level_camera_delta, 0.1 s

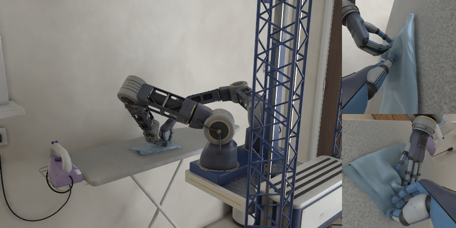R -22 602 1742, 1 99 17, -83 10 -55, 12, tips 13 27 105, 17 52 105, 4 52 105, -11 52 102. L -107 634 1629, -25 96 16, -23 10 -97, 25, tips 47 -87 62, 23 -121 81, 4 -129 85, -15 -121 82. Camera 1498, 0 25 97, 100 0 0

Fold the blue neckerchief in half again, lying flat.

R502501501500500500501t500500500i500500500m500500501r500500500 L500500500500500500499t500500500i500500501m500500500r500500500
